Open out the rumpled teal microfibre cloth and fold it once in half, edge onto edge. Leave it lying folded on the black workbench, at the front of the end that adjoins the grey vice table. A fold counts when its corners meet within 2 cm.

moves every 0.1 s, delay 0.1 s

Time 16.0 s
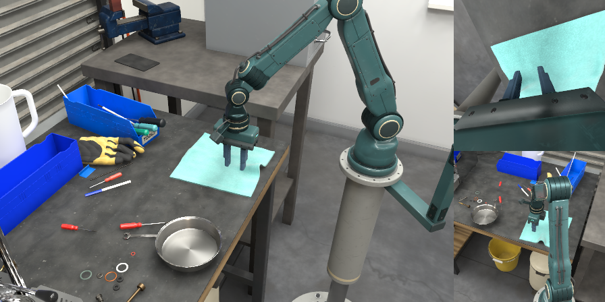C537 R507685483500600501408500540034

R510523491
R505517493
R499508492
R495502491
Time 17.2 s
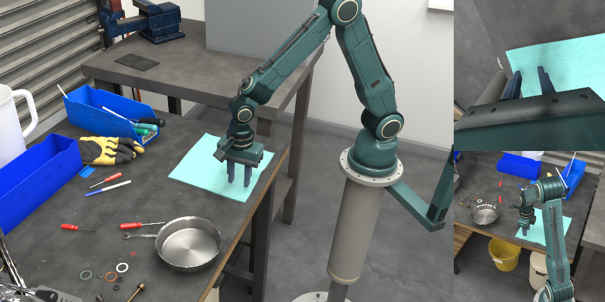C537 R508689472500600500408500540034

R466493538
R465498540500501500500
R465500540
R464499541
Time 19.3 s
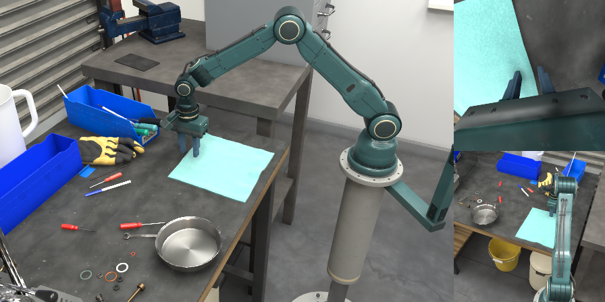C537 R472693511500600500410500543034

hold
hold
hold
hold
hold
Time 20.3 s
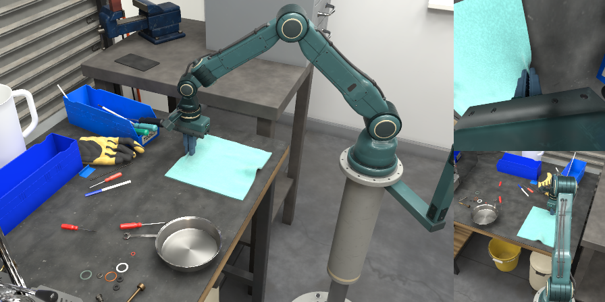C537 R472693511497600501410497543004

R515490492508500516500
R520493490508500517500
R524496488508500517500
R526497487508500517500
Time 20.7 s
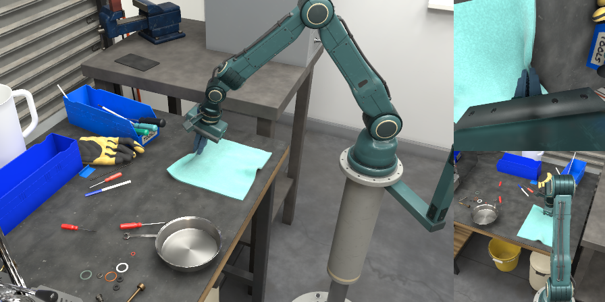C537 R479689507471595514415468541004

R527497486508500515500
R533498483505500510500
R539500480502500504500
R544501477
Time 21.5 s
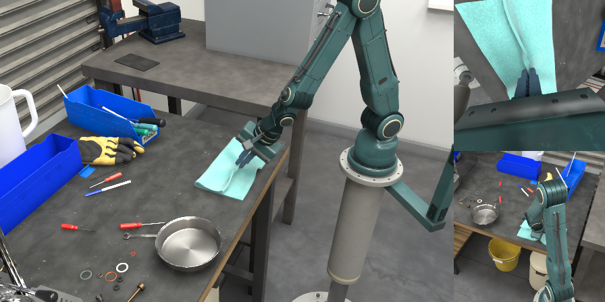C537 R511689491455587522422450538004

R522504489
R511502495
hold
hold
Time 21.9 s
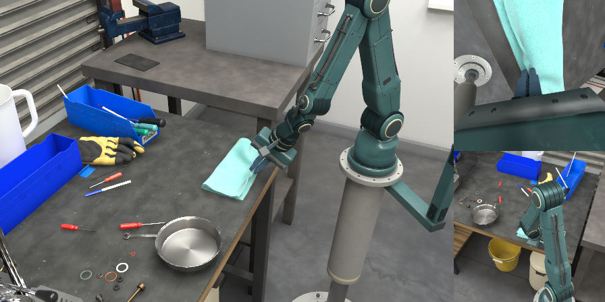C537 R518690488455587522422450538004

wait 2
R504500499499500498500
R507500499498500496518
R505500499498500496500
hold
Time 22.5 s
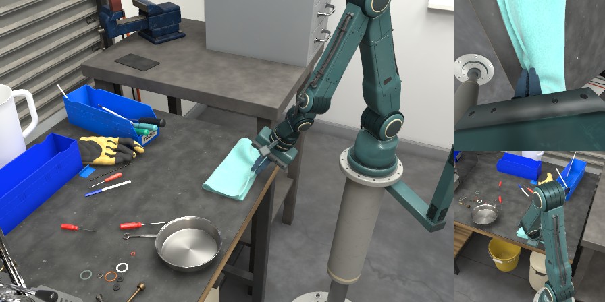C537 R520690487458588520420453538004

hold
hold
hold
R501498500
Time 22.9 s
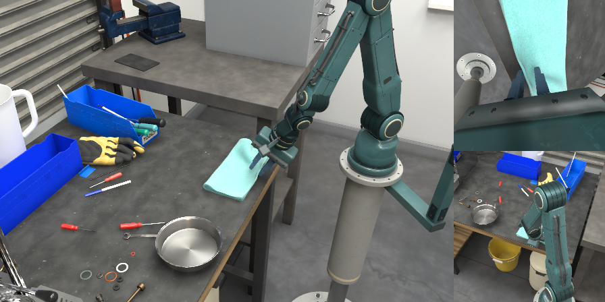C537 R520690487459589519420455539022

R504487498
R507474496500500499509
R508464496498500495500
R508458496495500490511
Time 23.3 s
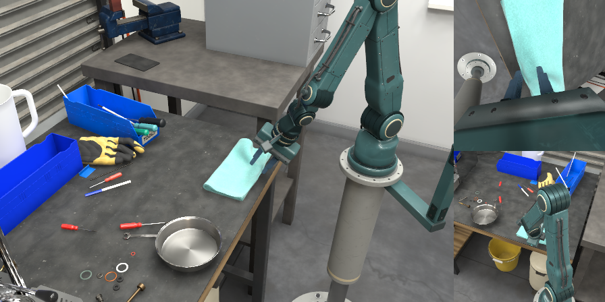C537 R522685487460589520419455539031

R506455497493500486500
R505455498492500483512
R504454498491500482500
R504456498491500483506
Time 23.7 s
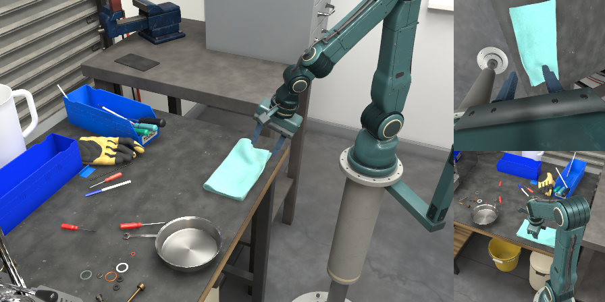C537 R525667485477597511413474542054

R503461498493500485500
R503470499495500488500
R501483500497500492500
R500495500
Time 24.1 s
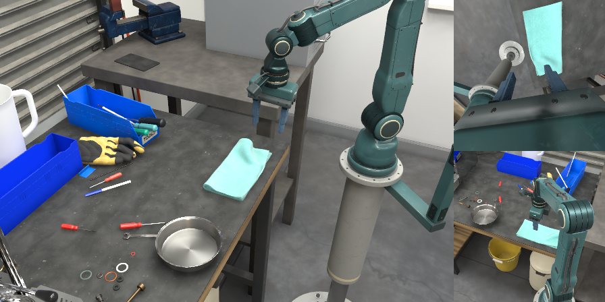C537 R526651484497600501410497543060

hold
hold
R500500500
R501505504
R503514511
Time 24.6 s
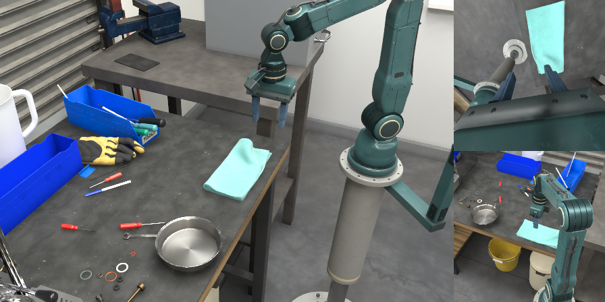C537 R526649484500600500410500543060

R505526519
R506535526500499500500
R507540531
R508541532
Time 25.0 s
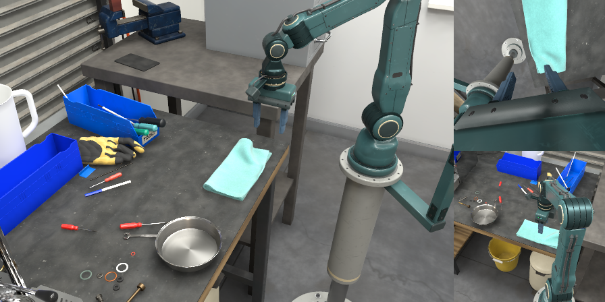C537 R528659491500600500410500543060

R508541530
R507541528500499501500
R506539522
R504538515
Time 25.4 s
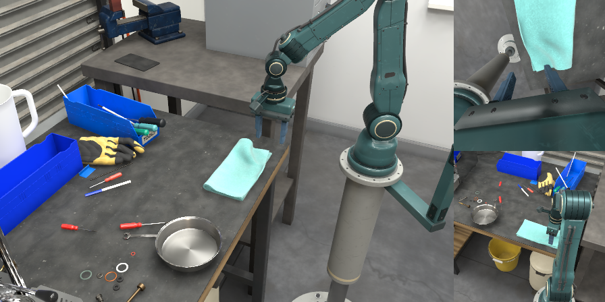C537 R531676504500600500409500542060

R502533508
R500527504
R501518501
R504508498
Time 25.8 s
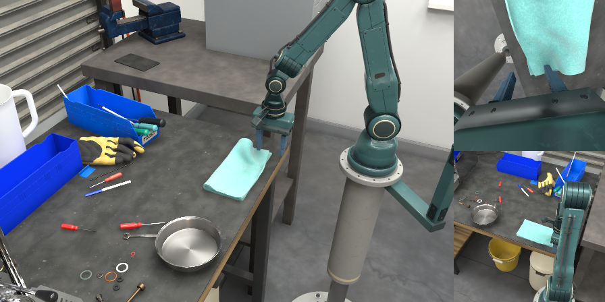C537 R532690508500600500409500541060

R507502496
R508500495
R506494496
R503483497
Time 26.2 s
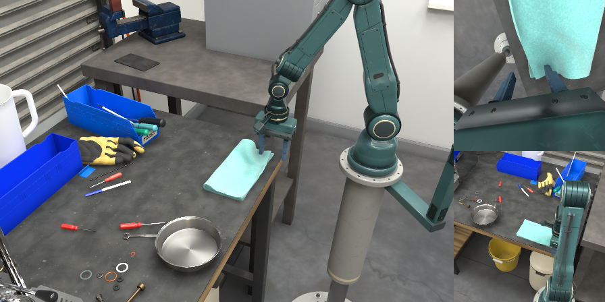C537 R534692507499600500409499542060

R501470495
R501458491
R501452487
R502452485
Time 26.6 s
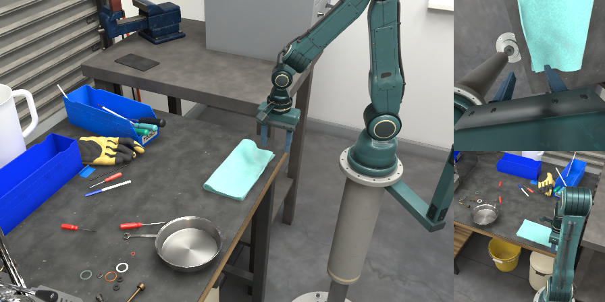C537 R535681505499600500409499542060

R502452483500500499500
R502453482
R502459484
R502468488
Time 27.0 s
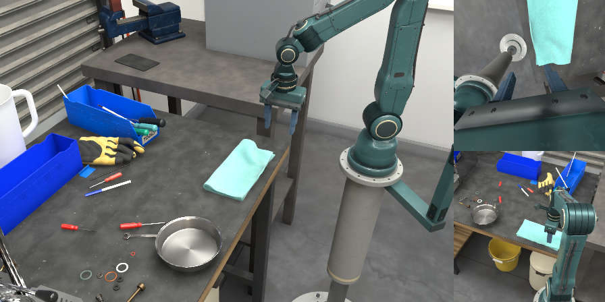C537 R536661498500600500409500542060

R501480493
R500491497
hold
hold
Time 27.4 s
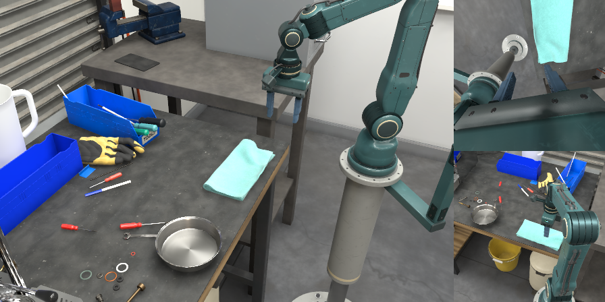C537 R536652495500600500409500542060

hold
hold
hold
hold
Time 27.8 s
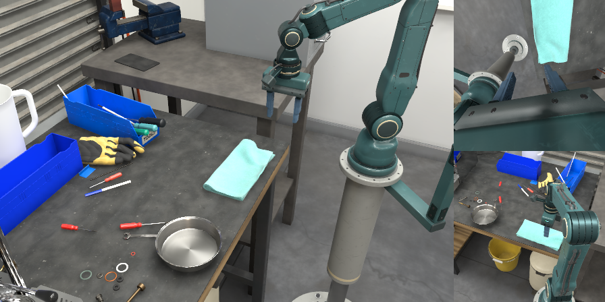C537 R536652495500600500409500542060

hold
hold
hold
hold
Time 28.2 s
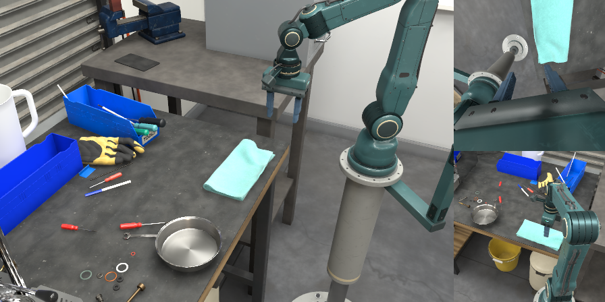C537 R536652495500600500409500542060

done
